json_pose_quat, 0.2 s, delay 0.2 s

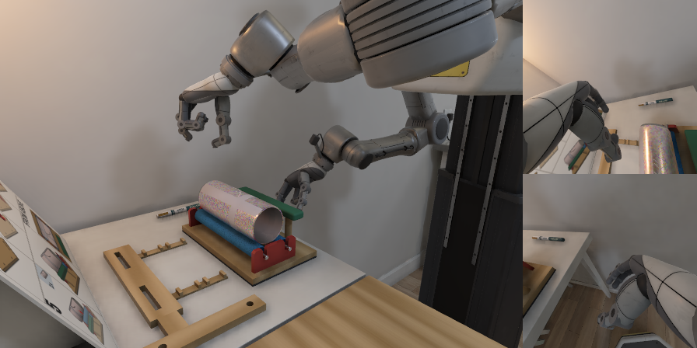R 329 -215 -8, 45 50 -74, 40 -85 -34, 59, tips 12 13 134, 25 88 135, 7 89 135, -11 44 71. L 577 -64 218, 14 -3 -99, -81 57 -13, 29, tips 14 -19 123, 16 -81 124, 7 -47 80, -11 -43 71. Base. Camera 633 617 351, -25 -93 -28, -97 26 1
{"right": {"position": [0.329, -0.215, -0.008], "rotation": [0.228, -0.921, -0.148, -0.278], "gripper": 0.059, "thumb": [0.012, 0.013, 0.134], "index": [0.025, 0.088, 0.135], "middle": [0.007, 0.089, 0.135], "ring": [-0.011, 0.044, 0.071]}, "left": {"position": [0.577, -0.064, 0.218], "rotation": [0.054, -0.459, 0.886, -0.048], "gripper": 0.029, "thumb": [0.014, -0.019, 0.123], "index": [0.016, -0.081, 0.124], "middle": [0.007, -0.047, 0.080], "ring": [-0.011, -0.043, 0.071]}, "base": [0.000, 0.000, 0.000]}

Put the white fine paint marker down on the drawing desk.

{"right": {"rotation": [0.227, -0.922, -0.148, -0.278], "thumb": [0.013, 0.013, 0.134], "middle": [0.007, 0.088, 0.135]}, "left": {"position": [0.556, -0.011, 0.235], "rotation": [0.047, -0.471, 0.879, -0.052], "gripper": 0.036, "thumb": [0.013, -0.014, 0.127], "index": [0.016, -0.087, 0.128]}}
